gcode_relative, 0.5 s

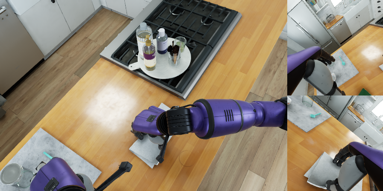R 870 -185 36, -10 0 -99, 99 -1 -10, 84, tips 26 27 217, 37 137 220, 7 137 219, -22 138 213, -48 142 191. L 906 142 312, 0 0 -100, -100 0 0, 168, tips 26 18 216, 37 -182 218, 7 -183 219, -22 -184 213, -49 -181 180. Camera 615 90 1060, 35 -38 -85, -82 -57 -9

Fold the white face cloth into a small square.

T1 G91 G1 X-1.4 Y0.1 Z17.9 A0.0 B0.0 C0.0 S67.3
T1 M100 (thumb) -0.1 11.9 1.0
T1 M100 (index) 0.0 -11.9 -0.1
T1 M100 (middle) -0.9 -12.2 -0.6
T1 M100 (ring) -0.1 -12.3 -0.3
T1 M100 (little) 0.0 -10.0 0.0
